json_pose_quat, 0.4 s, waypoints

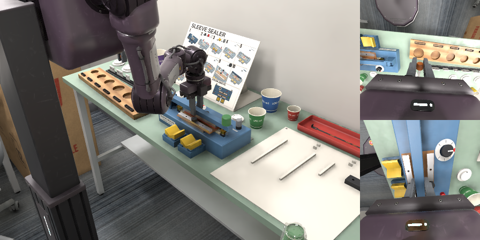R 443 -23 100, 0 0 -100, 100 -6 0, 22. L 358 294 248, 0 0 -100, 5 100 0, 17. Base. Camera -369 -870 779, 56 65 -52, 73 -68 -6
{"right": {"position": [0.443, -0.023, 0.100], "rotation": [0.001, 0.729, 0.685, -0.002], "gripper": 0.022}, "left": {"position": [0.358, 0.294, 0.248], "rotation": [0.002, -0.027, -1.000, 0.002], "gripper": 0.017}, "base": [0.000, 0.000, 0.000]}

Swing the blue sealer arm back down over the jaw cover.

{"right": {"position": [0.443, -0.023, 0.097], "rotation": [0.002, 0.728, 0.685, -0.002], "gripper": 0.000}, "left": {"gripper": 0.000}}
